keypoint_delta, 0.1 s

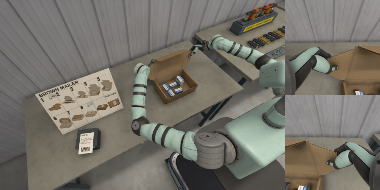R 326 716 830, -63 73 -27, -17 21 96, 0, tips 13 33 104, 18 42 105, 2 45 106. L 24 712 674, 57 74 35, 70 -22 -68, 0, tips 13 -34 104, 18 -43 105, 5 -45 105. Base. Camera 896, -1 83 56, 100 2 0

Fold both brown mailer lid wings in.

R503497487496503513499504523t503524488i498485492m502490495 L508498490489504513486504510t503476489i497516492m500509495 B500500500
